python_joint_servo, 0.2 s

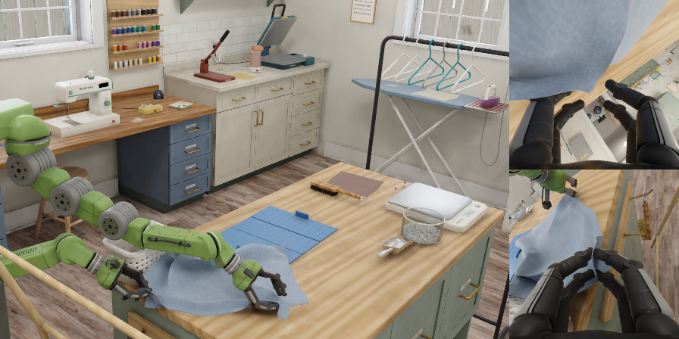R joints -49 -12 74 44 4 -58 153, 534 264 939, 66 53 -53, 28 -83 -48, 0, tips 20 -5 148, 18 6 146, -18 4 146, -18 -7 147. L joints 19 63 -1 33 -1 -49 -107, 846 499 945, 69 41 -60, 4 80 60, 31, tips 18 23 147, 18 -23 146, -18 -23 146, -18 23 146. Torso joints 649. Camera 1706 -711 1924, -58 73 -36, 77 64 5
right.servo_j([-0.854, -0.205, 1.287, 0.775, 0.069, -1.008, 2.675])
right.gripper.move(0.000)
right.move_thumb(0.020, -0.005, 0.148)
right.move_index(0.018, 0.006, 0.146)
right.move_middle(-0.018, 0.004, 0.146)
right.move_ring(-0.018, -0.007, 0.147)
left.servo_j([0.324, 1.093, -0.012, 0.567, -0.023, -0.862, -1.874])
left.gripper.move(0.031)
left.move_thumb(0.018, 0.023, 0.147)
left.move_index(0.018, -0.023, 0.146)
left.move_middle(-0.018, -0.023, 0.146)
left.move_ring(-0.018, 0.023, 0.146)
torso.move(0.649)

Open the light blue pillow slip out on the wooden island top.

right.servo_j([-0.854, -0.205, 1.287, 0.775, 0.069, -1.008, 2.676])
right.move_thumb(0.019, 0.014, 0.137)
right.move_index(0.018, -0.018, 0.133)
right.move_middle(-0.018, -0.019, 0.133)
right.move_ring(-0.018, 0.019, 0.133)
left.servo_j([0.318, 1.096, -0.004, 0.568, -0.015, -0.880, -1.873])
left.gripper.move(0.030)
left.move_thumb(0.018, 0.023, 0.146)
left.move_index(0.018, -0.024, 0.147)
